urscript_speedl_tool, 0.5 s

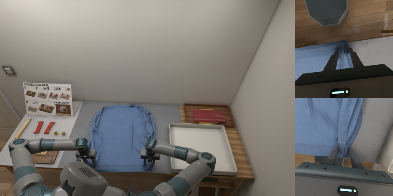R 31 1325 653, -5 100 0, 100 5 -5, 46. L -388 1325 654, 5 100 -1, -100 5 6, 46. Base. Camera 1349, 1 70 71, 100 -2 0

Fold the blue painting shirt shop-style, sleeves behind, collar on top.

speedl(in_tool([-0.002, 0.001, 0.005, 0.00, 0.00, 0.00]), a=5) # right
rq_move(163) # right
speedl(in_tool([0.000, 0.001, 0.004, 0.00, 0.00, 0.00]), a=5) # left
rq_move(164) # left
set_base([0.000, 0.000, 0.000])
